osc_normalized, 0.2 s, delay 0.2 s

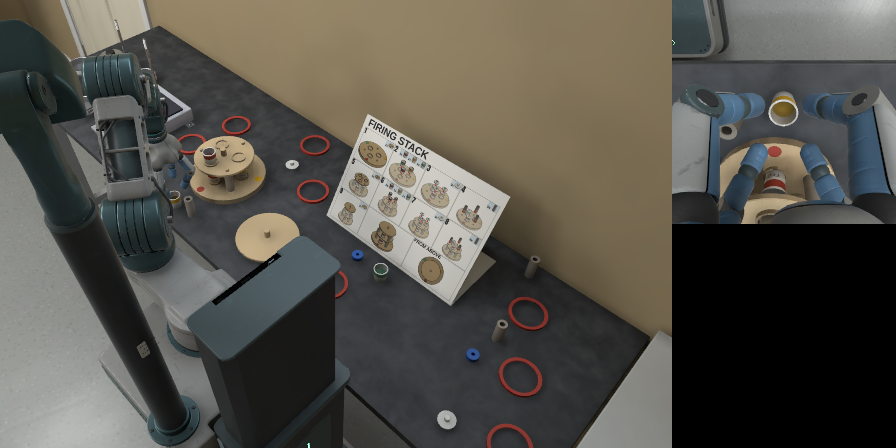R 542 -222 845, 0 0 -100, 70 -72 0, 56, tips 0 -38 158, 37 0 158, 0 38 158, -37 0 158. Base. Camera -548 265 1907, 47 -48 -74, -72 -70 0

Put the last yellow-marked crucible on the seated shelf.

[-0.002, -0.002, -0.020, 0.000, 0.000, 0.000, 0.29, 0.000, 0.000, 0.000, 0.000, 0.000, 0.000, 0.000, 0.000, 0.000, 0.000, 0.000, 0.000, 0.000, 0.000, 0.000]
